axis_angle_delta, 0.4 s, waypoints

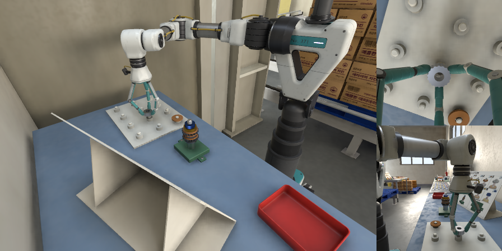R 492 -448 52, 0 0 -100, -97 25 0, 33, tips 0 -23 198, 19 13 199, -20 11 199. Base. Camera 886 230 490, -56 -60 -57, -71 71 -6

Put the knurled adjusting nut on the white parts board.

position: -0.2 0.2 -0.9; rotation: -0.31 -0.69 -0.66 0.1; gripper: 1.8; thumb: 0.0 1.7 -0.5; index: -2.8 -1.5 -1.1; middle: 2.6 -1.4 -1.0
base: 0.0 0.0 0.0
